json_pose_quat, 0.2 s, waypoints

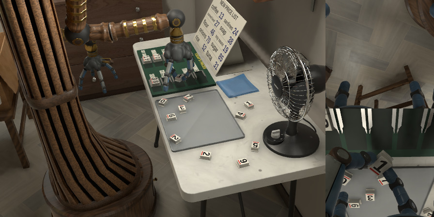R 447 -164 822, 1 0 -100, 50 -86 0, 23, tips 0 -22 178, 116 0 177, 0 21 178, -116 0 177. L 198 419 567, 0 0 -100, 0 -100 0, 195, tips 0 110 179, 110 0 179, 0 -110 179, -110 0 179. Base. Camera -242 -1572 1774, 31 75 -58, 90 -44 -8
{"right": {"position": [0.447, -0.164, 0.822], "rotation": [0.001, -0.965, -0.261, -0.003], "gripper": 0.023, "thumb": [0.000, -0.022, 0.178], "index": [0.116, 0.000, 0.177], "middle": [0.000, 0.021, 0.178], "ring": [-0.116, 0.000, 0.177]}, "left": {"position": [0.198, 0.419, 0.567], "rotation": [0.000, -1.000, 0.000, 0.001], "gripper": 0.195, "thumb": [0.000, 0.110, 0.179], "index": [0.110, 0.000, 0.179], "middle": [0.000, -0.110, 0.179], "ring": [-0.110, 0.000, 0.179]}, "base": [0.000, 0.000, 0.000]}

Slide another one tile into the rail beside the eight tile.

{"right": {"position": [0.438, -0.157, 0.820], "rotation": [0.000, -0.982, -0.189, -0.002], "gripper": 0.008, "thumb": [0.000, -0.017, 0.176], "middle": [0.000, 0.014, 0.175], "ring": [-0.117, 0.000, 0.177]}, "left": {"rotation": [0.001, -1.000, 0.000, 0.001]}}
